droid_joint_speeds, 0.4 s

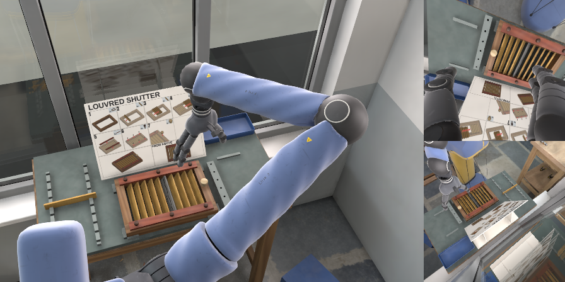R joints 5 123 -3 122 -74 29 34, 496 -595 238, 0 0 -100, 0 100 0, 152, tips 0 -92 177, 15 90 178, -15 90 178. Torso joints 580. Base. Camera -348 -48 1386, 55 -39 -74, -55 -84 3

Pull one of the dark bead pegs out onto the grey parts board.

[0.02, -0.01, -0.03, -0.01, 0.00, 0.00, -0.02, 0.00, 0.000, 0.000, 0.000, 0.000, 0.000, 0.000, 0.000, 0.000, 0.000, 0.000, 0.014, 0.202, 0.171]
